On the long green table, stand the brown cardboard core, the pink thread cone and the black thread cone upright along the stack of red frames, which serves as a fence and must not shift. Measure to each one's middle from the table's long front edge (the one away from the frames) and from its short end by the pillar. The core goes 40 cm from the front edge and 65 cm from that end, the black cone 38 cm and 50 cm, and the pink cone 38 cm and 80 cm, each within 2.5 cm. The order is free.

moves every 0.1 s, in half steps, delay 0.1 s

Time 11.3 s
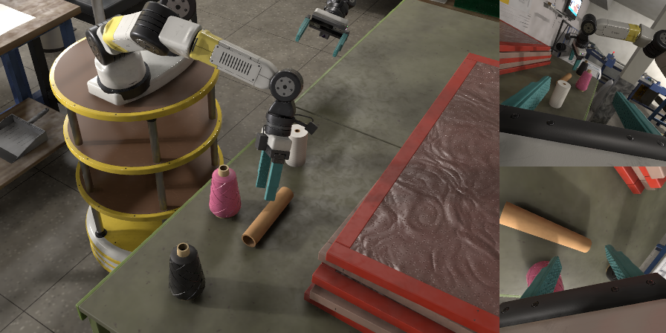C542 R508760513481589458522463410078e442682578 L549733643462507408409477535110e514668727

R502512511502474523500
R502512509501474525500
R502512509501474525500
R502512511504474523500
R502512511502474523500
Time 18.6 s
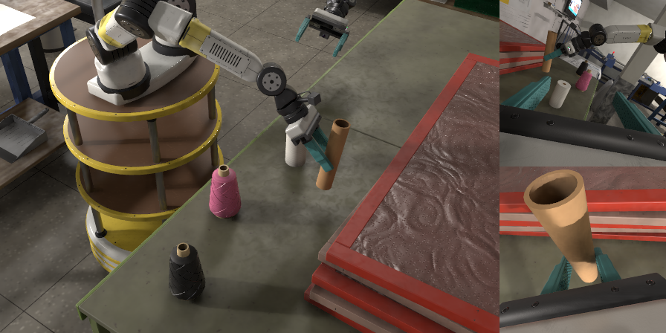C542 R552757536558575469464490407040e434672580 L549733643462507408409477535110e514668727

R548512507506514481500
R547514499503510486500
R538516491
R527514487500502498500
R512506490
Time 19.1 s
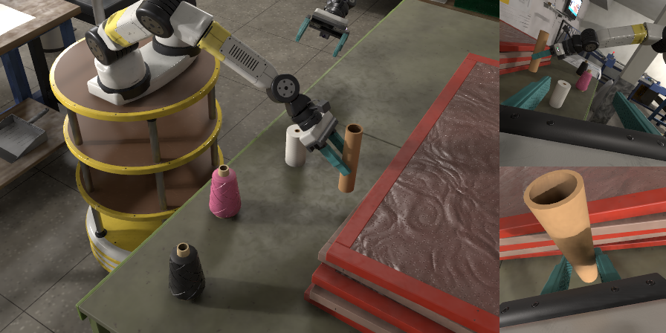C542 R566761536566567465453500412040e445674586 L549733643462507408409477535110e514668726

hold
hold
hold
R507510493
R517522487
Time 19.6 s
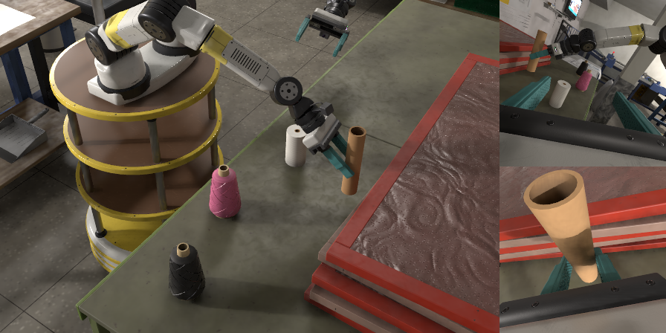C542 R567762535566567465453500412040e447677585 L549733643462507408409477535110e514668727

R519530483
R517530487
R510524492
R505516497
hold
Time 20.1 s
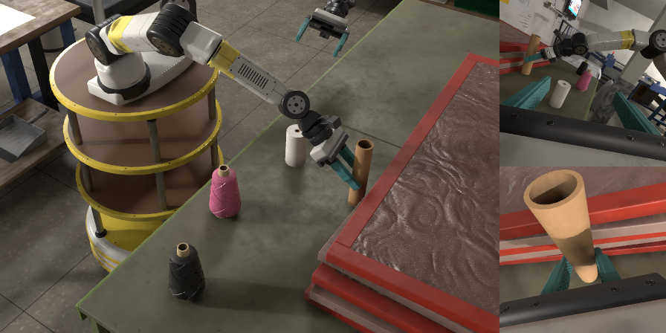C542 R572769532566567465453500412040e451685582 L549733643462507408409477535110e514668727

R498500502
hold
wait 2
R496502501
R496504501
R498506502
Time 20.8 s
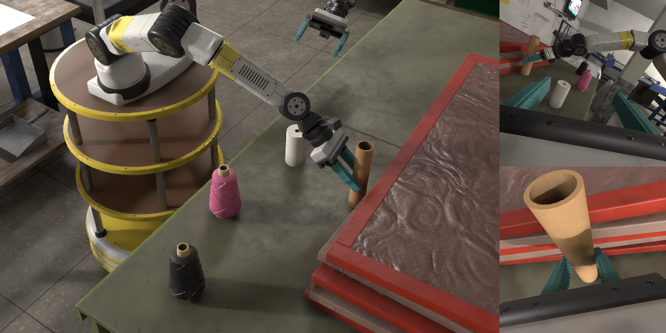C542 R572770532566567465453500412040e452686582 L549733643462507408409477535110e514668727

R498506502
R498504502
R498504502
R498506502
R496506501
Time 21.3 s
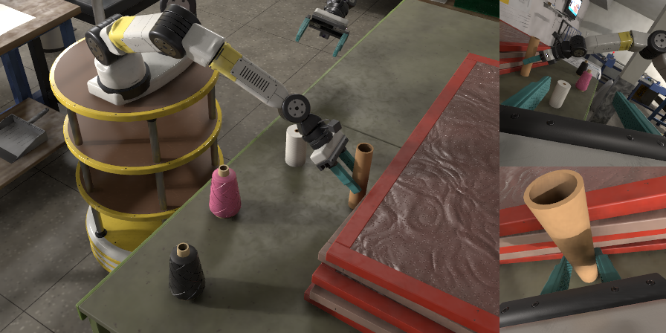C542 R572772532566567465453500412040e452687582 L549733643462507408409477536110e514668727

R496506501
R496506501
R498506502
R498506502
R498498502
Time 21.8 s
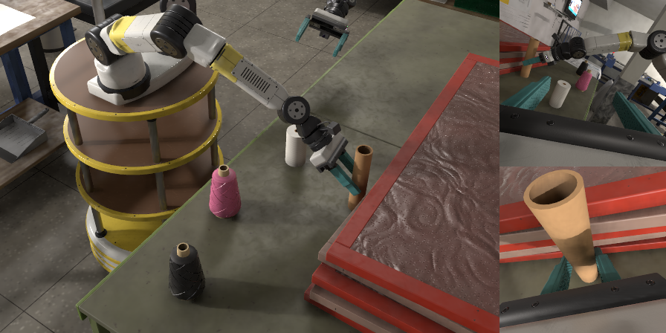C542 R572774532566567465453500412040e453687583 L549733643462507408409477536110e514668727

hold
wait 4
R496498501500500500528
hold
hold
hold
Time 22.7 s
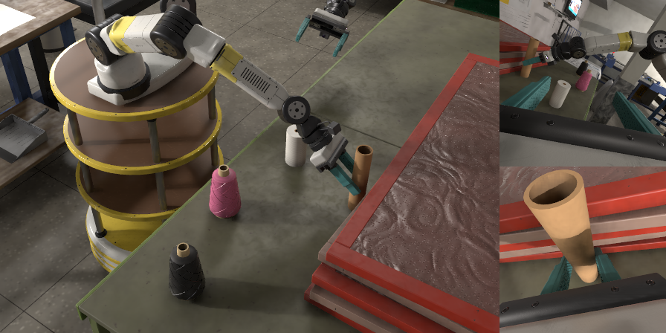C542 R572774532566567465453500412040e453687583 L549733643462507408409477536110e514668727

hold
hold
hold
hold
R484492507
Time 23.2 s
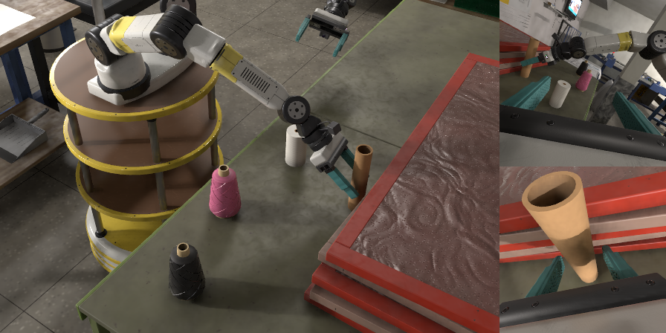C542 R572773532566567465453500412068e453687583 L549733643462507408409477536110e514668727

R468482516
R452468525
R443464532
R445470530e514430584
R452476525e532444598
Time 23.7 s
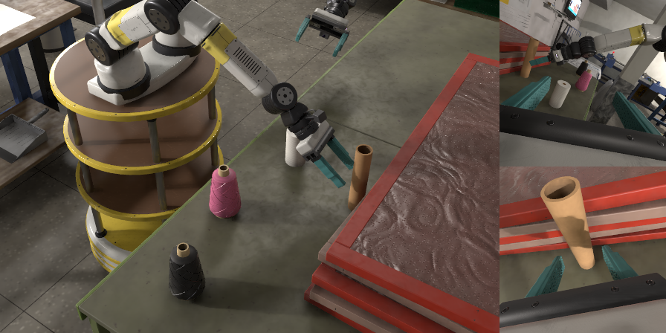C542 R563768536566567465453500412068e450674590 L549733643462507408409477536110e514668727

R455474520500502500500e516458574
R445476512500504502500
R435472502502506502500
R423470489504510503500
R421474477503512505500
